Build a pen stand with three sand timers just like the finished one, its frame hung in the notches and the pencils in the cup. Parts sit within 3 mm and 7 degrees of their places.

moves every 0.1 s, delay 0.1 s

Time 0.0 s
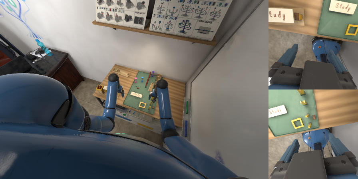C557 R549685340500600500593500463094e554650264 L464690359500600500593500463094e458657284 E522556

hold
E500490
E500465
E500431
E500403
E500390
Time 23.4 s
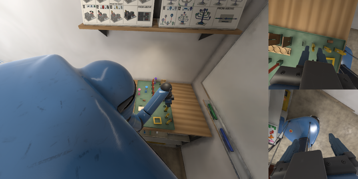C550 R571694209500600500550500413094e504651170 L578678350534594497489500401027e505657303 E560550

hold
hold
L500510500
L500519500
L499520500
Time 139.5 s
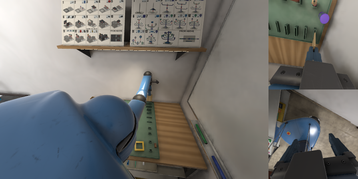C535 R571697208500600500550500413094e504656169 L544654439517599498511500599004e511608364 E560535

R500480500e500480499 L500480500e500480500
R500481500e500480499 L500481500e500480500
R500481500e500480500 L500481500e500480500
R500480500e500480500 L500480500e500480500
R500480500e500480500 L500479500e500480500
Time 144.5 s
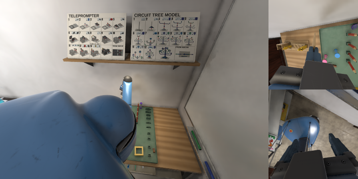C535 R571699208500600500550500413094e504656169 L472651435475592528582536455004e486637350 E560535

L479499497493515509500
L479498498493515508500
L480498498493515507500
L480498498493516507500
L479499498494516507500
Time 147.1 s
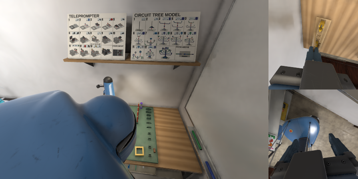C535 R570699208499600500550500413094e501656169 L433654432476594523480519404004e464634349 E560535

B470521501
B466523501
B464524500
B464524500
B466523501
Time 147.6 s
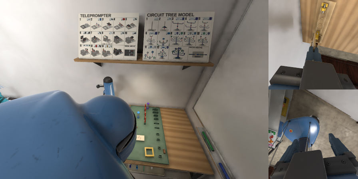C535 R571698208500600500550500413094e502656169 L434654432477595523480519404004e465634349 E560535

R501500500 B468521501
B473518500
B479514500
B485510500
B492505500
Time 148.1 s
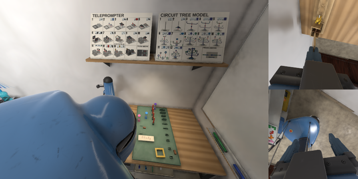C535 R572698208500600500550500413094e504656169 L434655432477595523480519404004e467634349 E560535

hold
hold
L502504498496500499500
L500510497492500497500
L499515497489500496500
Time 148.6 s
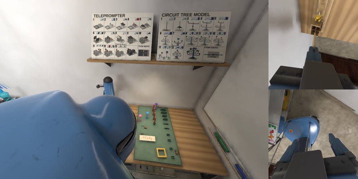C535 R571699208500600500550500413094e503656169 L433656431478596519480515403004e466633351 E560535

L500518497488501496500
L501517498491501497500
L501514498495500499500
L501508499498500500500
hold
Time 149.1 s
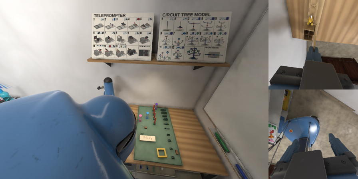C535 R571699208500600500550500413094e504656169 L434665430483598504480500402004e465628354 E560535

hold
hold
hold
hold
hold
hold
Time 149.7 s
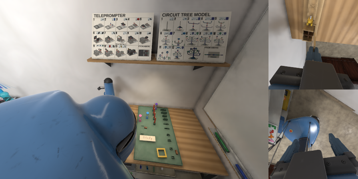C535 R571698208500600500550500413094e504656169 L434665430483598504480500402004e465628354 E560535

L499500500
hold
hold
hold
L501510499
L501523499499500499500
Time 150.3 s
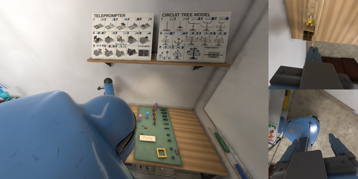C535 R571698208500600500550500413094e504656169 L434665430483598504480500402004e465629353 E560535

L501533499
L500536500
L500531500
L500523500
L500513501
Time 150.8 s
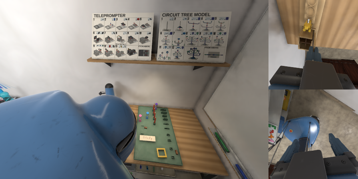C535 R571698208500600500550500413094e504656169 L434682430484599503480499402004e466631352 E560535

L500506502
L501502503
L501502503
L500504502
L500506500
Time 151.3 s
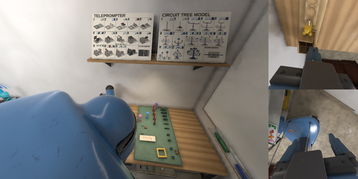C535 R571698208500600500550500413094e504656169 L434686431484599503480500402004e466630353 E560535

L500506499
L500505500
L500505500
L500504500
L500503499
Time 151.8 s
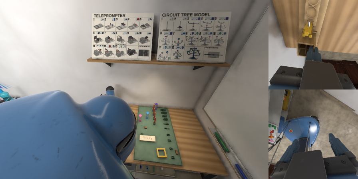C535 R571698208500600500550500413094e504656169 L434689431484599503480500402004e466630353 E560535

hold
hold
L500500500500499500514
L500500500500500500509
hold
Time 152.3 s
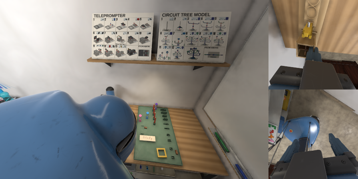C535 R571699208500600500550500413094e504656169 L434689431484599503480500402005e466630352 E560535

hold
L500497500
L500488500
L502479499
L509472492501499500500
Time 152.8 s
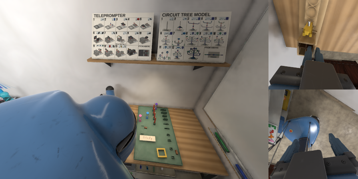C535 R571698208500600500550500413094e504656169 L435685431484599503480500402013e466631352 E560535

L517470485503499500540
L523476481505499500540
L526485478505499499540
L532496473506499498540
L538505469508498498540
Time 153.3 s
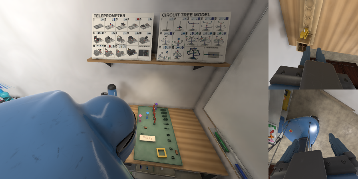C535 R571698208500600500550500413094e504656169 L447674420485598513482510402036e473645340 E560535

L541509466508498498540
L543509465507499497527
L543510465506499496500
L542510465505499495500
L542510464503500494500
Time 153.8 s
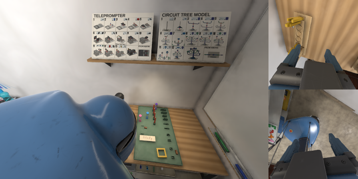C535 R571699208500600500550500413094e504656169 L472679399491596526485525404077e483660316 E560535

L543511463501500493500
L543511463499499493500
L543510464499499493500
L543510464499500493500
L543511463499500492500
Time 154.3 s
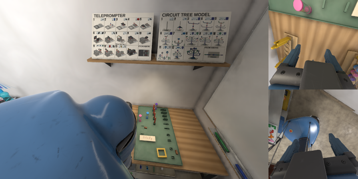C535 R571699208500600500550500413094e504656169 L493684381501597526489526404077e487665296 E560535

L543510463498500492500
L543510463497500492500
L543510463495499493500
L544510462493499493500
L543510462492500494500
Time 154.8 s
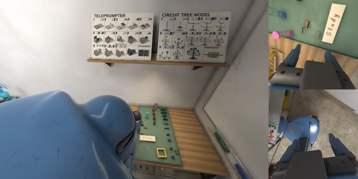C535 R571699208500600500550500413094e504656169 L516689361513597520493521402077e485666281 E560535

L543511461492500495500
L542511462492499496500
L542510462492499497500
L542510462493499498500
L541511462493498499500
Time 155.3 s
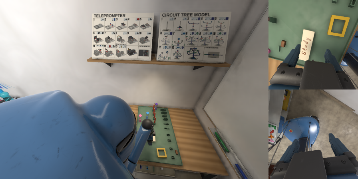C535 R571698208500600500550500413094e504656169 L539695340518598507496508400077e482666278 E560535

L539513464494498500500
L536515468495499500500
L526517476496499500500
L515516486
L507510493
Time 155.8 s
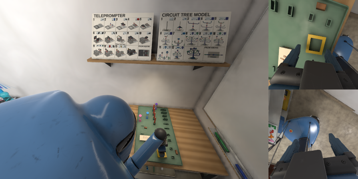C535 R571699208500600500550500413094e504656169 L555703326517599500498501400077e482666280 E560535

hold
hold
hold
L502508500
L503515500
L502515500
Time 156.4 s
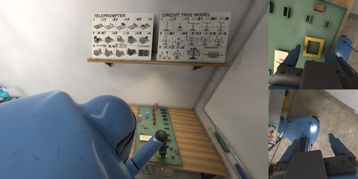C535 R571699208500600500550500413094e504656169 L556706325518598500498500400077e482666280 E560535

L501512500
L500507499
hold
hold
L500499501499500500460
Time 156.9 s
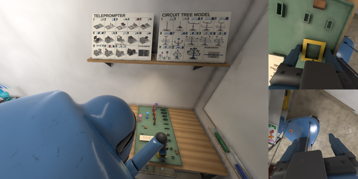C535 R571698208500600500550500413094e504656169 L556710325518598500498500400077e481666280 E560535

L500499501499500500460
L500500500500500500460
hold
L500500500500500500460
L500499500500500500490
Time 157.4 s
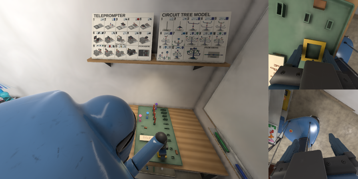C535 R571698208500600500550500413094e504656169 L556710325518598499498500400062e482666280 E560535

L500499500500500500490
L500500500500500500490
hold
hold
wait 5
L497489503500498500500
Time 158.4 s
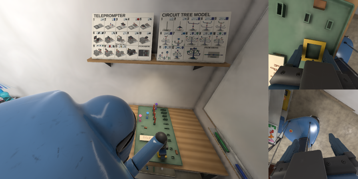C535 R571698208500600500550500413094e504656169 L556710325518598499498500400062e482666280 E560535

L492479507500495500500
L485478514501489500500
L479483521501485499500
L476487524501483499500
L475490525501482500500
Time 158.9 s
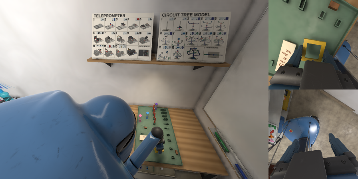C535 R571699208500600500550500413094e504656169 L547700334519598504520500402062e481666278 E560535

L474492525501481500500
L474493525501481499500
L474493525501481499500
L474493525501481500500
L474492526501481500500
